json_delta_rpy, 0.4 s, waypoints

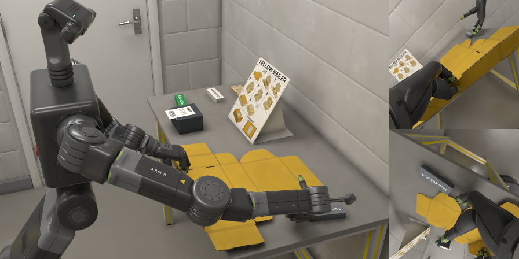R 634 -228 897, 24 96 -14, -3 -13 -99, 96, tips 15 -12 123, 21 105 125, 4 106 125, -13 107 121, -28 104 102. L 323 16 883, 27 -5 -96, -95 17 -27, 0, tips 14 -38 124, 21 -51 126, 3 -49 125, -13 -46 121, -28 -49 109. Base. Camera 20 -1186 1802, 24 82 -51, 95 -30 -3

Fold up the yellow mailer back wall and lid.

{"right": {"position": {"x": -0.8, "y": -0.2, "z": 0.2}, "rotation": {"roll": 0.0, "pitch": 0.0, "yaw": 0.5}, "thumb": {"thumb_x": -0.1, "thumb_y": 0.0, "thumb_z": 0.0}, "index": {"index_x": 0.0, "index_y": 1.5, "index_z": -0.2}, "middle": {"middle_x": 0.0, "middle_y": -0.1, "middle_z": 0.6}, "ring": {"ring_x": 0.0, "ring_y": 0.5, "ring_z": 0.6}, "little": {"little_x": -0.3, "little_y": 1.2, "little_z": -0.5}}, "left": {"position": {"x": 0.0, "y": 0.0, "z": 40.0}, "rotation": {"roll": -0.5, "pitch": -3.6, "yaw": -0.1}, "thumb": {"thumb_x": -1.0, "thumb_y": -29.0, "thumb_z": -14.0}, "index": {"index_x": -2.7, "index_y": 22.8, "index_z": -11.9}, "middle": {"middle_x": 0.6, "middle_y": 3.7, "middle_z": -1.8}, "ring": {"ring_x": 1.3, "ring_y": 4.3, "ring_z": -2.2}, "little": {"little_x": 0.1, "little_y": 0.1, "little_z": 0.0}}, "base": {"forward": -0.3, "left": -0.1, "turn_left": 0.0}}
